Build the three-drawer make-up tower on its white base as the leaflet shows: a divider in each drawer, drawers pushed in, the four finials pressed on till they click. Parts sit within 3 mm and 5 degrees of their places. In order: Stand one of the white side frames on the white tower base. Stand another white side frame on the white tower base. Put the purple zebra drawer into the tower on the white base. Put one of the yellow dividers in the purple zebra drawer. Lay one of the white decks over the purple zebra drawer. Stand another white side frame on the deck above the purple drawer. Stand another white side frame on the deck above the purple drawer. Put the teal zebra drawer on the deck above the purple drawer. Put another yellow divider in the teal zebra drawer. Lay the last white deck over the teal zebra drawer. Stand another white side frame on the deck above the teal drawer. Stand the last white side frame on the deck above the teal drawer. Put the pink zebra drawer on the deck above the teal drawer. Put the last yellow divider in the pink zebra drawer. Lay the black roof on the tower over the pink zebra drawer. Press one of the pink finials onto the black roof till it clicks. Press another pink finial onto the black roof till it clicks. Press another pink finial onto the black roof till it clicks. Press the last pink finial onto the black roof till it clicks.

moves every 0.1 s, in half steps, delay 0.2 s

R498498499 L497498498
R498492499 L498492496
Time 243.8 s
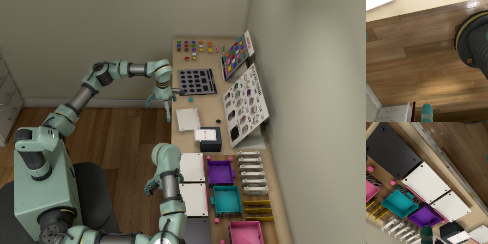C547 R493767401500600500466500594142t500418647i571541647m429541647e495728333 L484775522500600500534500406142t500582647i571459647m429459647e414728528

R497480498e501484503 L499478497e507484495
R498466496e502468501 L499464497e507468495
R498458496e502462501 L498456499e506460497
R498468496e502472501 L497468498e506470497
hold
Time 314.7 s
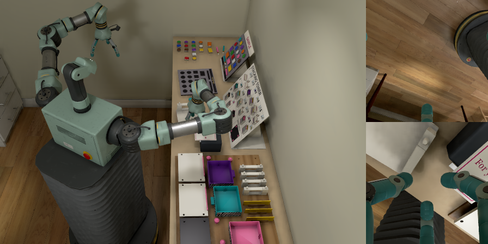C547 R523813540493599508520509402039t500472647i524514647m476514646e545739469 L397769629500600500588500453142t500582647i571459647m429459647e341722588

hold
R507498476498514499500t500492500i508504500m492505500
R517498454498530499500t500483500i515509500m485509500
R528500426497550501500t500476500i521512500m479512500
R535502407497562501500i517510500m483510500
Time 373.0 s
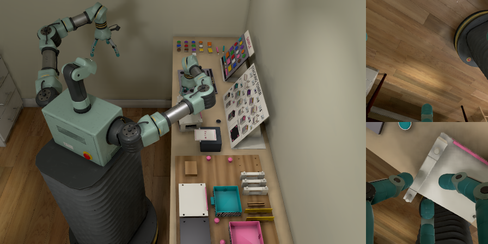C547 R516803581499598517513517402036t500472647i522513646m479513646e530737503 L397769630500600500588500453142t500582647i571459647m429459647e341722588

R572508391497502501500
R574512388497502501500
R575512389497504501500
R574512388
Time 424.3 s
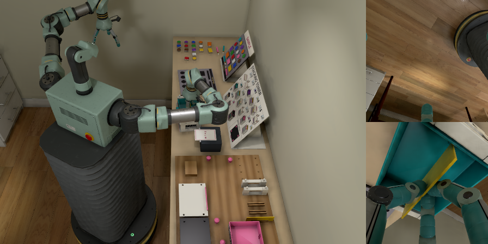C547 R517810565496598519402499483000t500491645i505504645m496503645e543746488 L394769653500600500588500453142t500582647i571459647m429459647e338721612

R497502498
hold
hold
hold
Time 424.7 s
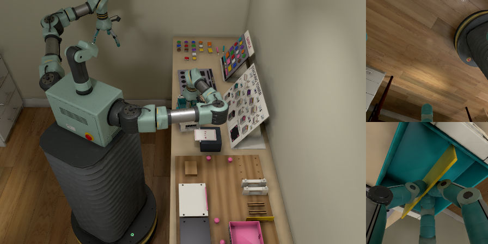C547 R517810565496598519401499483000t500491645i505504645m496503645e543746487 L394769653500600500588500453142t500582647i571459647m429459647e338721612

hold
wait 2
R498510499
R497526498
R497536498
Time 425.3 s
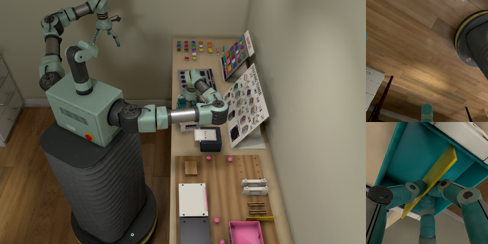C547 R517811565496598519401500483000t500491645i505504645m496503645e543746488 L395769653500600500588500453142t500582647i571459647m429459647e338721612

R498536496
R498524496
hold
hold
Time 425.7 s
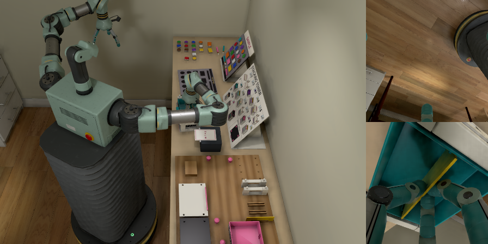C547 R517817565496598519401499483000t500491645i505504645m496503645e543749488 L395769653500600500588500453142t500582647i571459647m429459647e338721612

hold
R498480499
R498464499
R498448499
R498446499
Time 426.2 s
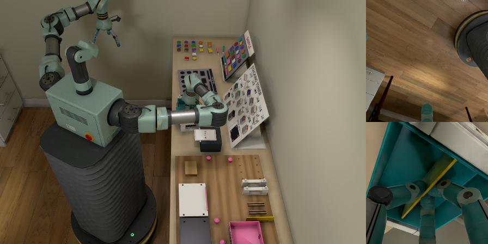C547 R516817565496598519401499483000t500491645i505504645m496503645e543749488 L394769653500600500588500453142t500582647i571459647m429459647e338721612

R498446499503500499500
R499452497505500499500e499476497
R499468495512500495500
R499482495519502495500
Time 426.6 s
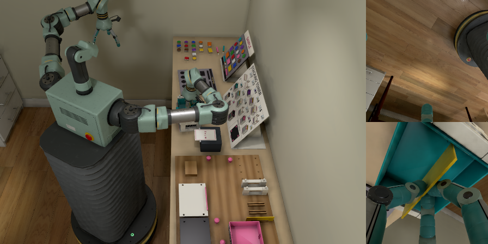C547 R516809565496598519401500483000t500491645i505504645m496503645e543745487 L394769653500600500588500453142t500582647i571459647m429459647e338721612

R499494495516502496500
hold
hold
hold
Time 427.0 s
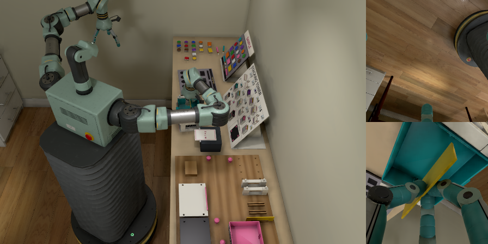C547 R516805565499596528401504484000t500491645i505504645m496503645e544744483 L394769653500600500588500453142t500582647i571459647m429459647e338721612

R498504499495498504500
R497508501493498508500
R498512499
R498510499
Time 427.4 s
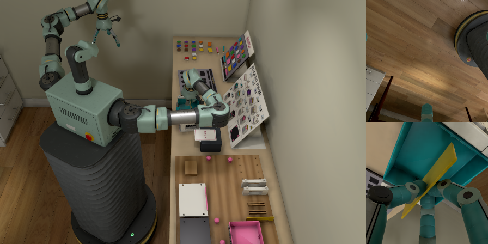C547 R517805565499596528401504484000t500491645i505504645m496503645e544744482 L395769653500600500588500453142t500582647i571459647m429459647e338721612

R500508496499500502500
R501506494
R500506496497500501500
R499508497496500500500
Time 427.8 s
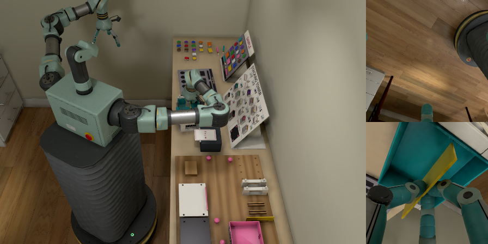C547 R516807565496596526401500483000t500491645i505504645m496503645e544745483 L395769653500600500588500453142t500582647i571459647m429459647e338721612

R496508502492500498500
R497508505488500498500
R497506505
R498504503
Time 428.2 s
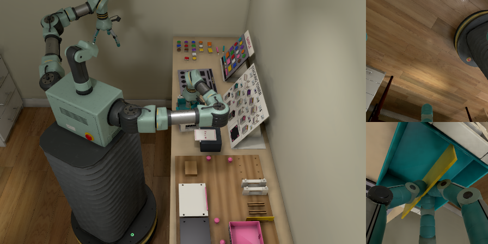C547 R517809564496597523401500483000t500491645i505504645m496503645e544746484 L395769653500600500588500453142t500582647i571459647m429459647e338721612

R501502498
hold
R504498498
hold
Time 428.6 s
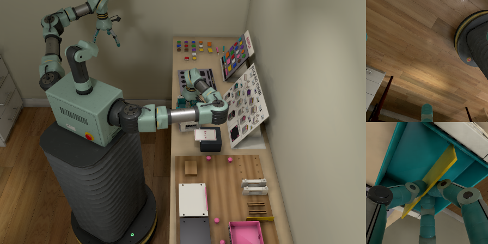C547 R516810565496598519401500483000t500491645i505504645m496503645e543746488 L395769653500600500588500453142t500582647i571459647m429459647e338721612

R503498499
hold
R500500500
R497502498
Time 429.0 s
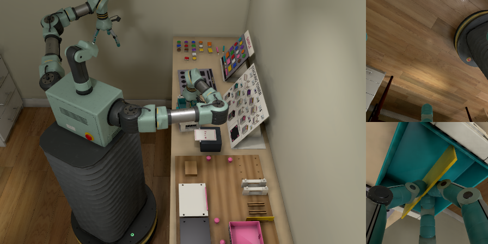C547 R517810565496598519401500483000t500491645i505504645m496503645e543746488 L394769653500600500588500453142t500582647i571459647m429459647e338721612

hold
hold
hold
hold
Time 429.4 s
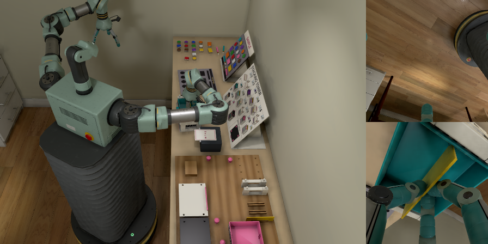C547 R517811565496598519401500483000t500491645i505504645m496503645e543746488 L394769653500600500588500453142t500582647i571459647m429459647e338721612

hold
R497510498
R497526498
R495536497
R497536498
R498524496
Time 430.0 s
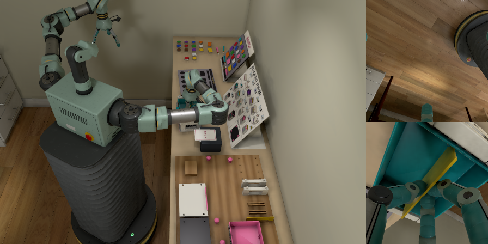C547 R517813565496598519401500483000t500491645i505504645m496503645e543747488 L394769653500600500588500453142t500582647i571459647m429459647e338721612

hold
hold
hold
hold
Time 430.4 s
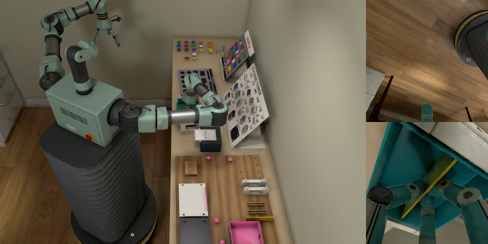C547 R516818565496598519401500483000t500491645i505504645m496503645e543749488 L394769653500600500588500453142t500582647i571459647m429459647e338721612

Rt500515491i481489486m519489485
R499500497t500499500i499500500m501500500
R499498497t500498500i501501500m499501500
R498496499t500498500i502501500m498501500
R498490499t500497499i503501499m497501499
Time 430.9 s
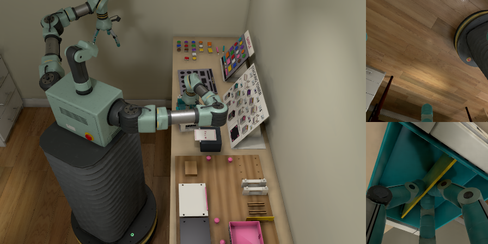C547 R516818565496598519401500483001t500489646i506505645m495504646e543749488 L394769653500600500588500453142t500582647i571459647m429459647e338721612

R498482499t500492500i507503500m491505500
R498470499t500488501i510505501m489506501
R498458496t500492501m490505501
R499440490t500497501i506503501
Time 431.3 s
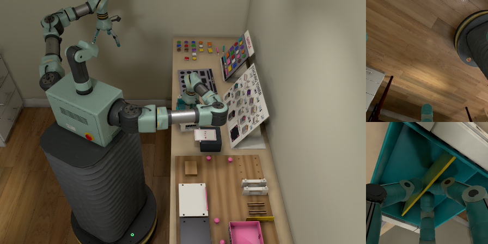C547 R516816565496598519401500483012t500483645i511507645m490507645e543749488 L395769653500600500588500453142t500582647i571459647m429459647e338721612

R498428483
R499436469
R500454461
R500476468i501500500m499500500
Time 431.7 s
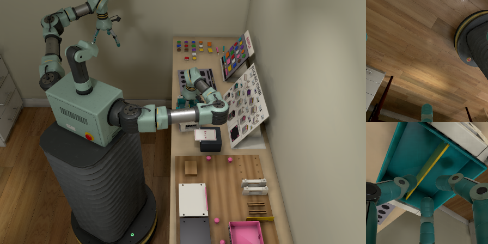C547 R516806563496598519401500483027t500478647i518511646m482511646e543745486 L394769653500600500588500453142t500582647i571459647m429459647e338721612

R499488481
hold
hold
hold
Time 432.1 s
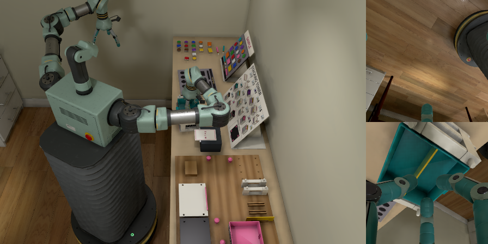C547 R516802559496598519401500483028t500478647i519511646m481511646e544742481 L394769653500600500588500453142t500582647i571459647m429459647e338721612

R508492486500494500500t500496500i504502500m496502500
R519486467498488499500t500487500i511507500m489507500e502490469
R538490439497476498500t500480500i518510500m482510500e502488441
R550498413497466498500t500475500i522513500m478513500
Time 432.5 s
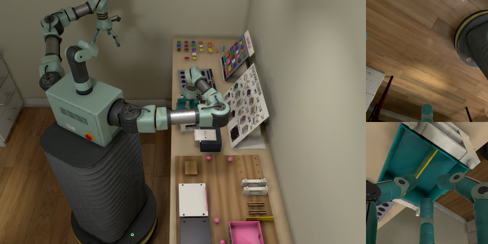C547 R517802558496598519402500481031t500476647i521512646m479512646e544742481 L395769653500600500588500453142t500582647i571459647m429459647e338721612

R559506393495458497500t500474500i524514500m476514500
R560510382495454497500t500473500i525514500m475514500
R556510378493452496500t500471500i525514500m475514500
R548512376493452496500t500474498i524514498m476514498
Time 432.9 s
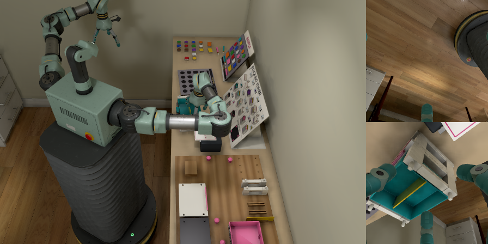C547 R526802542494599516408500461089t500446647i545526647m455526647e544741466 L395769653500600500588500453142t500582647i571459647m429459647e338721612

R537514371493452496500t500476493i524514492m476514492
R529516369494452494500t500481492i518511491m482511491
R519516366496452495500t500488493
R510516365496452495500t500495497e446522393
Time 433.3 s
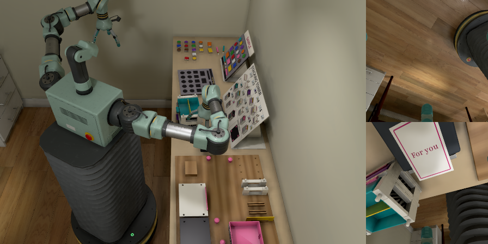C547 R535804520492599510423500436142t500414644i575543644m425543644e540743446 L395769653500600500588500453142t500582647i571459647m429459647e338721612

R500516364496454495500t500498499i502501499e439522394
R491516366494456494500e432522397
R484516367495456493500
R480516366497458494500
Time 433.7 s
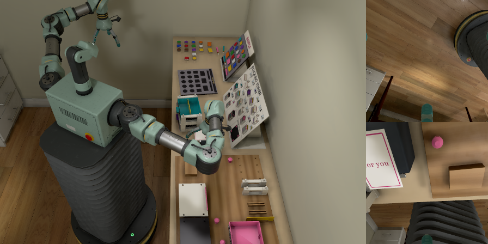C547 R537808496493600506444501417142t500405639i582548639m418548639e530747426 L395769653500600500588500453142t500582647i571459647m429459647e338721612

R471516366496458495500
R465514367496460495500e396492408
R459514370497460494500
R453514372499462495500
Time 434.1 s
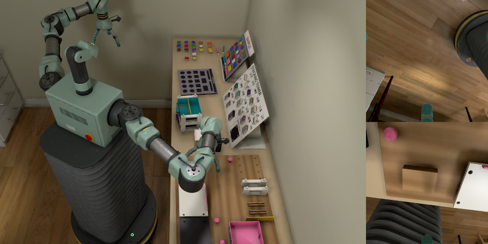C547 R533811473495600502467501406142t500404639i583548639m418548638e515748407 L395769653500600500588500453142t500582647i571459647m429459647e338721612

R451514373499464495500e369474427
R450516377499466495500e370472442
R458530393499470495500e387482456
R465544416499474497500e415496472
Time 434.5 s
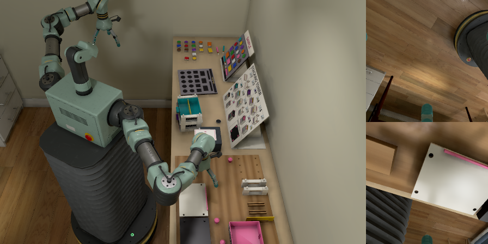C547 R526814450499600501490501401142t500404639i583548639m418548638e493745392 L395769653500600500588500453142t500582647i571459647m429459647e339721612

R479554449e455514486
R490556473e484524496
R496538491e500520500 Le503504502
hold
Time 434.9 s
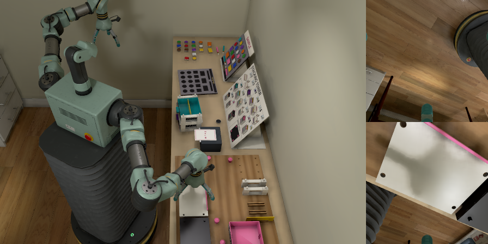C547 R520822436500600501504501400142t500404639i583548639m418548638e476744385 L394769653500600500588500453142t500582647i571459647m429459647e339721612

hold
hold
hold
R498516499e511500504
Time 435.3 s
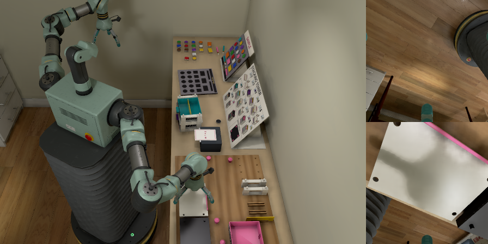C547 R520826436500600500504500400142t500404639i583548639m418548638e475746385 L395769653500600500588500453142t500582647i571459647m429459647e339722612

R498534499498498499500e522494506
R499542497e525494509
R499538497e523496504
R498530499e519498504
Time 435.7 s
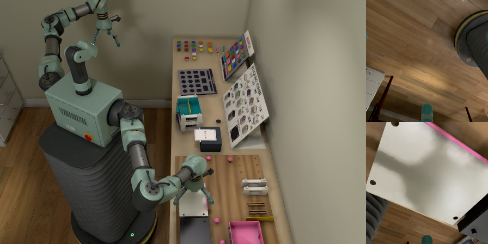C547 R520830436500600500504500400142t500404639i583548639m418548638e477746386 L395769653500600500588500453142t500582647i571459647m429459647e339722612

R498526499e519498504
R498518499e510500503
hold
hold
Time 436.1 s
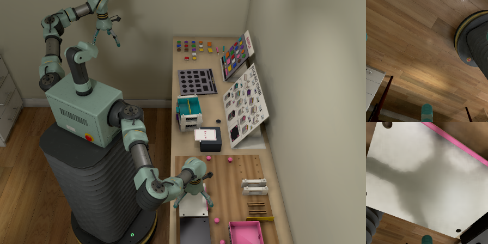C547 R520836436500600500504500400142t500404639i583548639m418548638e480745387 L395769653500600500588500453142t500582647i571459647m429459647e339722612

hold
hold
Rt500508504i495497503m504498503
Rt500516508i488493508m511494508
Rt500514507
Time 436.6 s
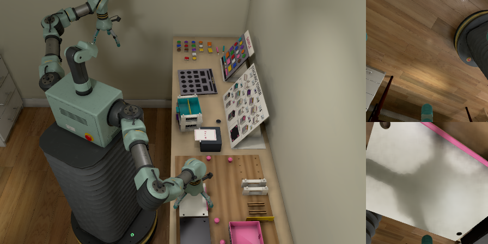C547 R520836436500600500504500400142t500405639i582548639m418548638e481746387 L395769653500600500588500453142t500582647i571459647m429459647e339722612

Rt500509504i490494505m511494506
Rt500501500i498499501m511493503
Rt500495497i498499501m504497502
Rt500500499i492496504m508495504
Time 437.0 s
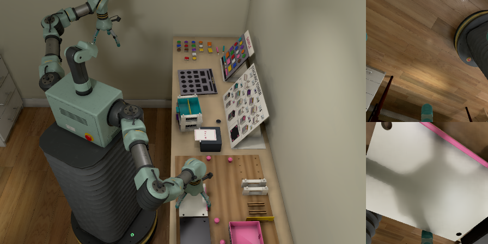C547 R520836436501600500504500400142t500418646i572541645m427542645e480746387 L395769653500600500588500453142t500582647i571459647m429459647e339722612

Rt500507502i483492506m512494505
R498496499t500507503i483492506m516492506
R498488499
R498478499m517493505
R498464499t500506502i486494505
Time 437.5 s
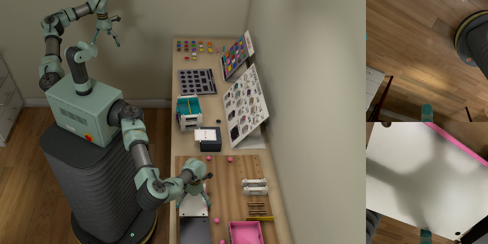C547 R520836436500600500504500400142t500418645i571540646m428539646e481745387 L395769653500600500588500453142t500582647i571459647m429459647e339722612

R498450499i486495504m516495504
R498432499e486462497
R497418501e483456497
R498420512m516495505e491464499
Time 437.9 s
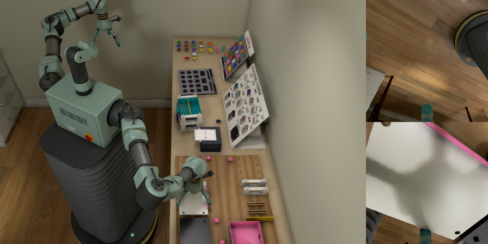C547 R520831436500600500504500400142t500417645i572539646m429538647e480742387 L395769653500600500588500453142t500582647i571459647m429459647e339722612

R497434526e507472504
R497456537
R498474540
R498488527
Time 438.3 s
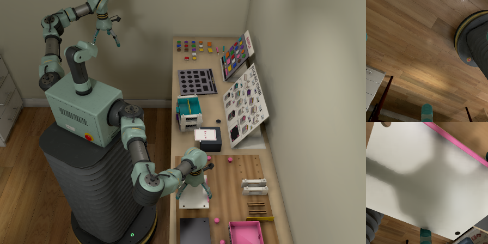C547 R520818437501600500504500400142t500417645i571539646m429539646e478735386 L394769653500600500588500453142t500582647i571459647m429459647e339722612

hold
R499498502
hold
hold
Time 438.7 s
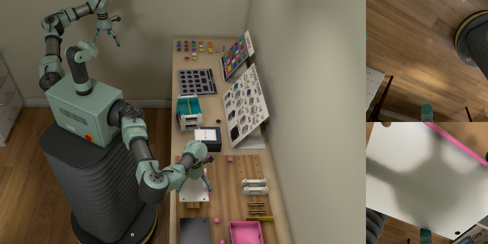C547 R520815443500600500504500400142t500417645i571539646m429539647e482735388 L395769653500600500588500453142t500582647i571459647m429459647e339722612

R506492522
R514488547
R523482580500498500500
R530480600e613520556
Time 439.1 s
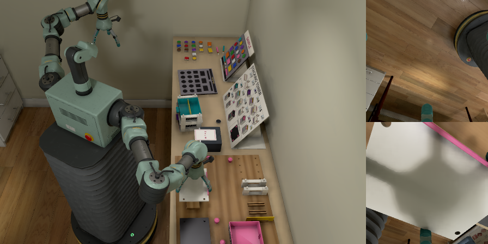C547 R520815444500600500504500400142t500417645i571539646m429539647e483735388 L395769653500600500588500453142t500582647i571459647m429459647e339722612

R533476616500496500500e623526566
R534474621
R531474624502496501500
R527474626
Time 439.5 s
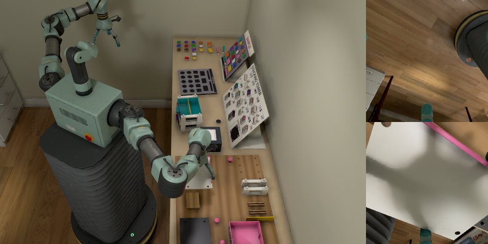C547 R525812460500600499505499400142t500417645i571539646m429539647e500738396 L395769653500600500588500453142t500582647i571459647m429459647e339722612

R520474627502496501500
R515474626501496498500
R508474627501496498500
R504474629501496498500
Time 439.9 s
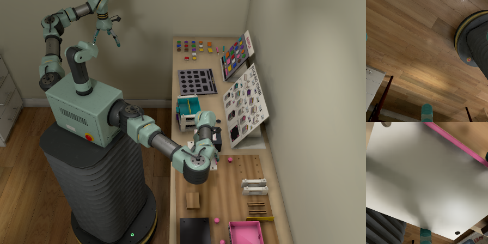C547 R531808482500600500507500400142t500417645i571539646m429539647e521741413 L395769653500600500588500453142t500582647i571459647m429459647e339722612

R497476630500496500500t499505502i485496505m517495505
R489476627500496500500
R480478627500496500500e552514638
R474480626503496499500t499505502e540508640
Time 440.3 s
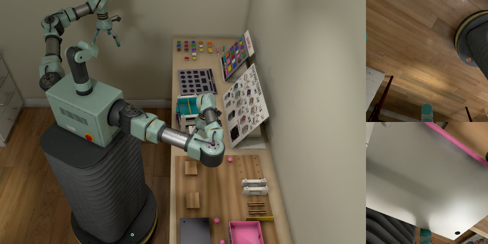C547 R532804505500600500510500400142t500417645i571539646m429539647e535745435 L395769653500600500588500453142t500582647i571459647m429459647e338722612

R465482625503496499500t499505502
R457486623501494498500t499505502
R448488620500494500500t499505502
R441492616t499505501
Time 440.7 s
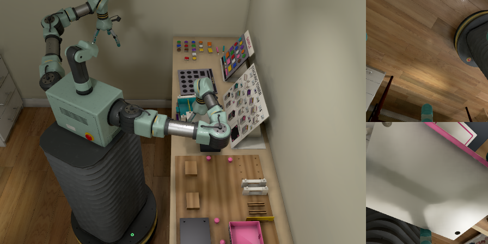C547 R529801528500600500512500401142t500417646i571539646m429539647e543747459 L395769653500600500588500453142t500582647i571459647m429459647e338722612

R437496607502496501500t499505501m517496505
R438502596t499505501
R451514573t499505502
R466522547500498500500t499505502i484495505
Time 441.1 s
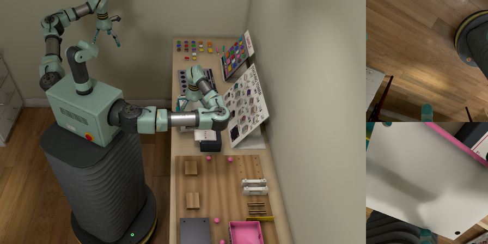C547 R519800549499600500515500401142t500417645i571539646m429539647e544748483 L395769653500600500588500453142t500582647i571459647m429459647e338722612

R483520522t499505502
Rt499505502
Rt499505502
R499496497503500499500t499505502
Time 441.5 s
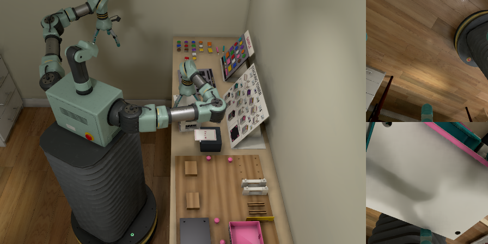C547 R512804560499600500516500401142t500418645i571539646m429539647e542750495 L394769653500600500588500453142t500582647i571459647m429459647e338722612

Rt499505501
Rt499504501
R501498503500500500500t499504501m518495505
R505500515t499504502
